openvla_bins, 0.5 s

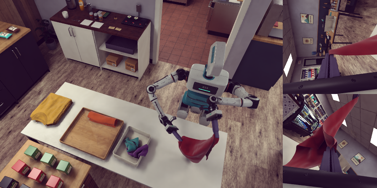R 329 387 1608, 47 59 -66, -69 -22 -69, 2. L 500 283 1302, -2 92 -39, -20 38 91, 2. Base. Camera 1721, -1 -64 -77

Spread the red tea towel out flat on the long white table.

124 126 128 141 116 139 0 130 136 131 130 134 131 4 128 128 128
